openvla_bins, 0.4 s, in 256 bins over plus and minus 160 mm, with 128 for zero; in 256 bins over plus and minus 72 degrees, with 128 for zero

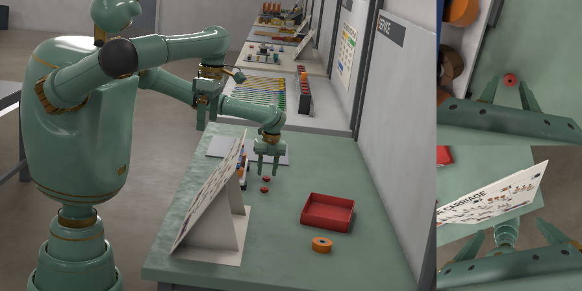R -30 -66 1624, -9 95 29, -26 26 -93, 110. L 179 98 2225, -9 95 29, 99 5 13, 44. Base. Camera 769, 9 -95 -30

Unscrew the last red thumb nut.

128 128 128 128 128 128 255 112 66 130 122 189 147 101 128 128 128
